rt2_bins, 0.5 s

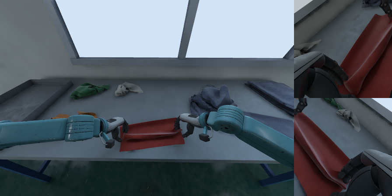R 465 -169 27, -7 15 -99, 89 45 0, 32, tips 15 24 124, 21 70 125, 4 70 125. L 446 117 26, -5 -15 -99, -95 32 0, 33, tips 15 -23 124, 21 -71 125, 4 -71 125. Base. Head 0 40. Camera 198 0 467, 77 0 -64, 0 -100 0

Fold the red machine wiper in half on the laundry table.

0 116 113 139 136 133 135 161 128 128 128 128 128 128 128 128 128 113 142 138 118 130 120 158 128 128 128 128 128 128 128 128 128 128 128 128 128 128
